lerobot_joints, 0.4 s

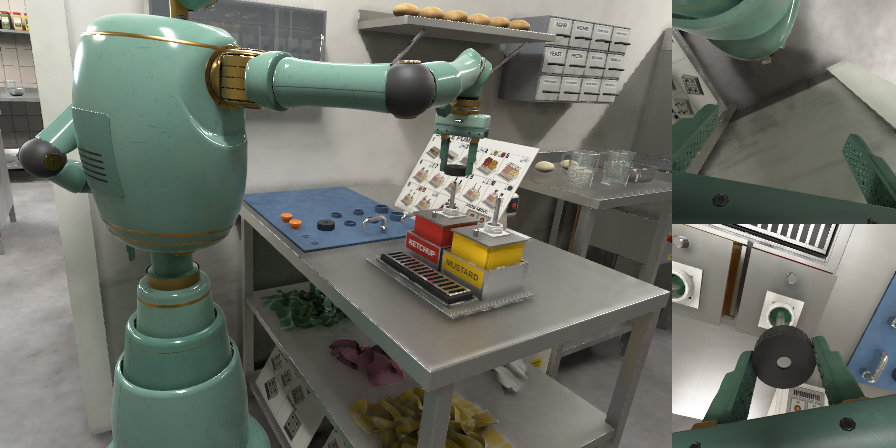R joints 92 78 -79 91 130 -120 44, 432 -509 1080, 0 0 -100, -17 98 0, 49. L joints -50 -6 7 124 25 -80 45, 70 262 711, 1 2 -100, -53 85 1, 110. Torso joints 371. Base. Camera -521 -974 1271, 72 62 -32, 66 -75 5
{"right_j1.pos": 92.0, "right_j2.pos": 78.2, "right_j3.pos": -79.1, "right_j4.pos": 90.8, "right_j5.pos": 130.4, "right_j6.pos": -120.4, "right_j7.pos": 43.7, "right_grip.pos": 44, "left_j1.pos": -50.1, "left_j2.pos": -6.0, "left_j3.pos": 7.3, "left_j4.pos": 124.3, "left_j5.pos": 24.8, "left_j6.pos": -80.3, "left_j7.pos": 44.9, "left_grip.pos": 100, "t1.pos": 371.0, "forward.pos": 0.0, "left.pos": 0.0, "turn_left.pos": 0.0}

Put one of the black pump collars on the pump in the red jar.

{"right_j1.pos": 89.8, "right_j2.pos": 79.5, "right_j3.pos": -79.3, "right_j4.pos": 92.1, "right_j5.pos": 128.2, "right_j6.pos": -116.9, "right_j7.pos": 41.7, "right_grip.pos": 36, "left_j1.pos": -50.1, "left_j2.pos": -6.0, "left_j3.pos": 7.3, "left_j4.pos": 124.2, "left_j5.pos": 24.8, "left_j6.pos": -80.3, "left_j7.pos": 44.9, "left_grip.pos": 100, "t1.pos": 371.0, "forward.pos": 0.2, "left.pos": -0.2, "turn_left.pos": 0.0}
